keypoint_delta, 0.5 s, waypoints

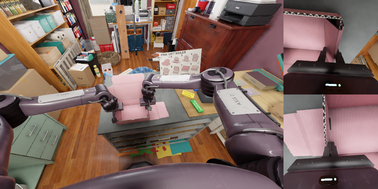R 40 632 411, -1 100 8, -99 0 -16, 3. L -177 597 370, -4 93 38, -99 2 -14, 27. Base. Head -9 49. Camera 647, 0 75 66, 100 0 0

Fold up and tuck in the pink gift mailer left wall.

R497502501505500500496500497 L502502501520500503481501497 B500500500
